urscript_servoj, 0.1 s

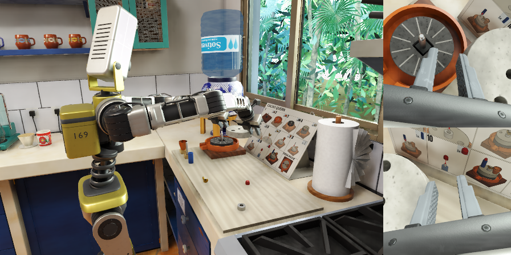R joints 98 10 -112 52 -84 41 19, 701 -39 170, 58 27 -77, 44 -90 2, 27. L joints 81 18 -78 78 -141 92 81, 625 118 175, 59 28 -76, 44 -90 1, 26. Torso joints 490. Base. Camera -66 -992 531, 40 88 -27, 91 -42 -4
servoj([1.7158, 0.1730, -1.9615, 0.9014, -1.4591, 0.7136, 0.3310]) # right
rq_move(193) # right
servoj([1.4084, 0.3057, -1.3535, 1.3590, -2.4626, 1.6050, 1.4196]) # left
rq_move(194) # left
set_torso([0.490])
set_base([0.000, 0.000, 0.0000])

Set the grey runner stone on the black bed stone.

servoj([1.7171, 0.1680, -1.9449, 0.9244, -1.4433, 0.7031, 0.3292]) # right
rq_move(184) # right
servoj([1.4104, 0.2983, -1.3442, 1.3724, -2.4633, 1.5768, 1.4229]) # left
rq_move(186) # left
set_base([0.000, 0.000, 0.0034])
